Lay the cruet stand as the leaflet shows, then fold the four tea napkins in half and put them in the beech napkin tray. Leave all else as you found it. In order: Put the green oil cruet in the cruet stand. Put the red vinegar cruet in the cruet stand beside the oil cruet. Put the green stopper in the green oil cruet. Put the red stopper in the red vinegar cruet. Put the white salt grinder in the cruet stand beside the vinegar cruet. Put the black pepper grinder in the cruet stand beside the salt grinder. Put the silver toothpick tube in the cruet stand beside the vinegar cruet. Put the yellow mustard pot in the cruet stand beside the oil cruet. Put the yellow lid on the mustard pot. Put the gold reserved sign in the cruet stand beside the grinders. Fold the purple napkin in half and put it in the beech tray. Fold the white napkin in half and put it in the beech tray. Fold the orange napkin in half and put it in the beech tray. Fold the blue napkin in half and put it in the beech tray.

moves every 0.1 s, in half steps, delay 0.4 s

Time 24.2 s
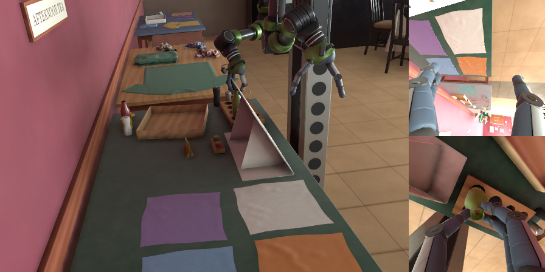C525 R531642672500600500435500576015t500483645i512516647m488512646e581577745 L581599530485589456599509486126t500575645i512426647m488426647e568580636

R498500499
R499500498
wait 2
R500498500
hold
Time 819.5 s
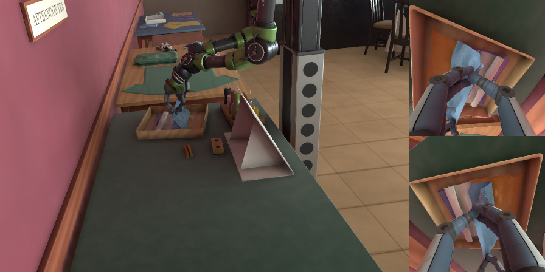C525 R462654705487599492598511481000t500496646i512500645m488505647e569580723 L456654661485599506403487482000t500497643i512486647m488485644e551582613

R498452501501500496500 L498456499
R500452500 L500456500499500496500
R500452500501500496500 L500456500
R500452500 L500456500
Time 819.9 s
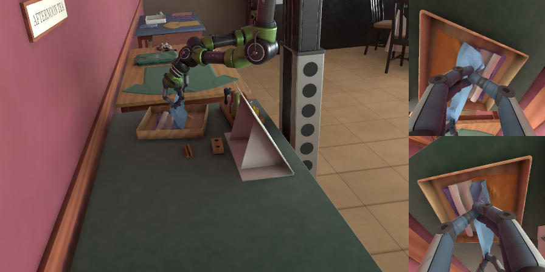C525 R462646705489599492598510481000t500496646i512500645m488505647e569580723 L455647661487599506402489481000t500497643i512486647m488485644e551582613

R500452500501500496500 L500456500501500496500
R502454501 L502454501
R502452499499498496500 L505452497501500496500
R505450497 L507450496
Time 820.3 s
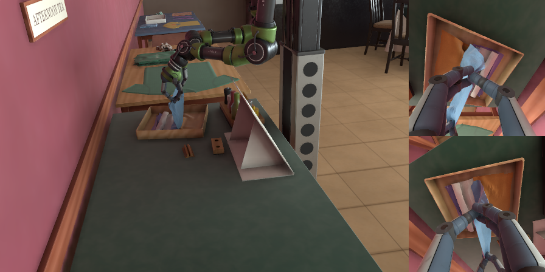C525 R462640705490599492598508481000t500496646i512500645m488505647e569580723 L455641661489599506402490482000t500497643i512486647m488485644e550582614

R507448496 L510450495499498496500
R512450495501498496500 L514452496
R514454496 L516454494499498496500
R514458494501498496500 L518458495501498496500
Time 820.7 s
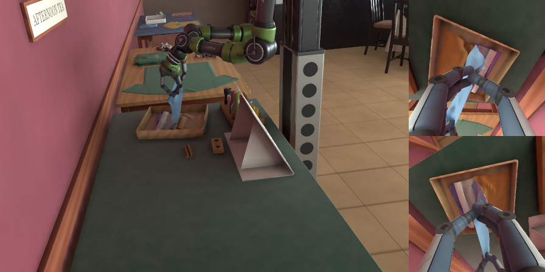C525 R461633705492599493598506481000t500496646i512500645m488505647e568580723 L455634661491599506402492481000t500497643i512486647m488485644e550582614

R514464494501496496500 L519464493501498496500
R517468492 L522470490501498496500
R520472489501496496500 L527474487501496496500
R525476486499496496500 L530476484501496496500
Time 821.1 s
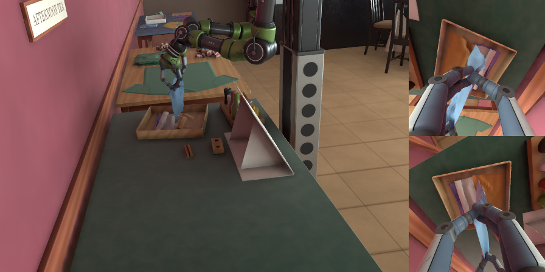C525 R463624704494600493598504482000t500496646i512500645m488505647e567580723 L457626660493600506402494481000t500497643i512486647m488485644e550582614

R528478483499494496500 L535478481499496496500
R531480480 L539478480499496496500
R533480479501494498500 L542480477499494496500
R536482477501494496500 L545484476501494496500
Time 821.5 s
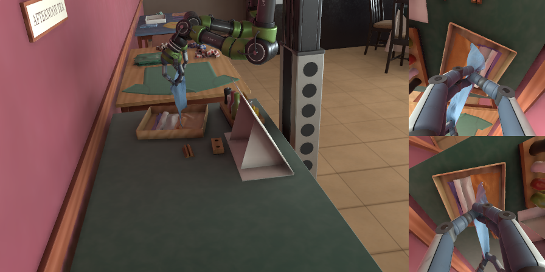C525 R465620703496600493599503484000t500496646i512500645m488505647e568580723 L460622659494600507402496479000t500497643i512486647m488485644e551583613

R536486475501494496500 L547488474501494496500
R536488475501494496500 L547490474501494496500
R536494475501494496500 L545492476499494496500
R534496477499494498500 L543496475499494496500
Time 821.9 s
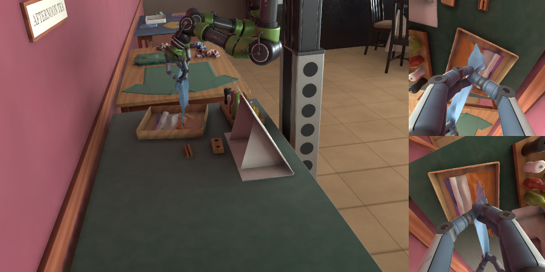C525 R469616701498600493599501487000t500496646i512500645m488505647e569580725 L465618656496600506403498477000t500497643i512486647m488485644e555583611

R533498479499494498500 L542498477499494496500
R533498479499494498500 L542498477501494496500
R533498479501494496500 L542500477501494496500
R533498479501494496500 L540498476501496496500
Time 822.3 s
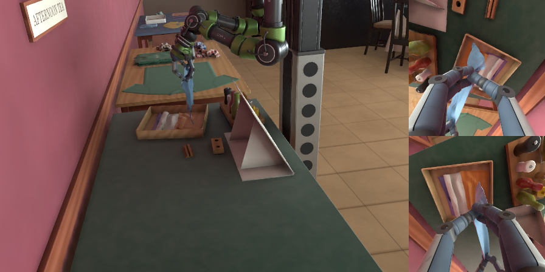C525 R475614696500600494600499491000t500496646i512500645m488505647e572579728 L473616652498600507404500473000t500497643i512486647m488485644e561583606

R532500478501494496500 L540500476499496496500
R532500476499494498500 L540500476499496496500
R532500476499494498500 L542500477499494496500
R534498477499494498500 L542500477499494496500
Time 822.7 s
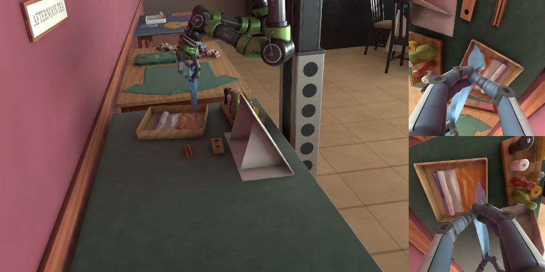C525 R480614693502600493600498493000t500496646i512500645m488505647e573578731 L479616649500600507405502470000t500497643i512486647m488485644e565582604

R534498477499494498500 L542500477499494496500
R532500478501494498500 L540500476501494496500
R527500479501494498500 L537500480
R522500483 L530498484501496498500
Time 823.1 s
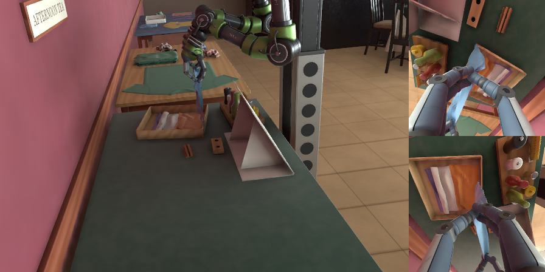C525 R485614689504600494600496497000t500496646i512500645m488505647e574577735 L486616645502600507406504468000t500497643i512486647m488485644e571581600

R515498490 L520498489
hold
L503500497
hold
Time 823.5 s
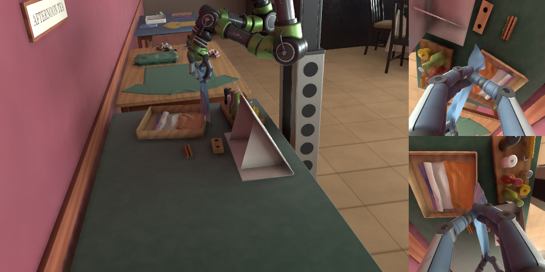C525 R490614686505600494600495500000t500496646i512500645m488505647e574577737 L491616641504600507407506465000t500497643i512486647m488485644e575580597

hold
hold
hold
hold
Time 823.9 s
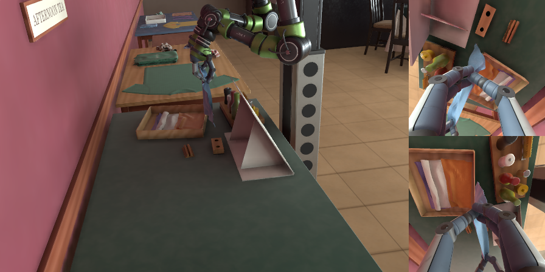C525 R492614685505600494600495501000t500496646i512500645m488505647e573577739 L494616640504600507407507464000t500497643i512486647m488485644e577580596

hold
hold
hold
hold
